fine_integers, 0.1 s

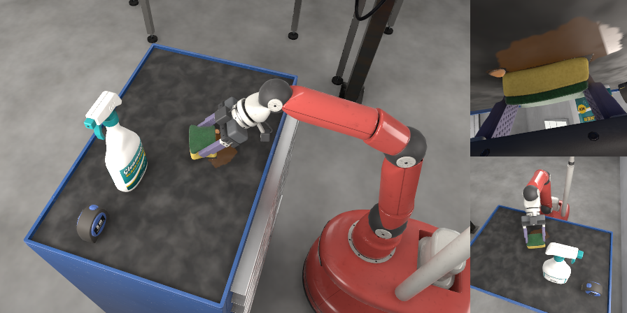R 617 117 981, 70 30 -64, -39 92 0, 73. Camera 362 660 1787, 17 -53 -83, -95 -31 0
61684,11742,98132,-4533,22332,2159,7346

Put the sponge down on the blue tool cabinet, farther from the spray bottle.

61152,9341,97824,-4520,22349,2137,7200
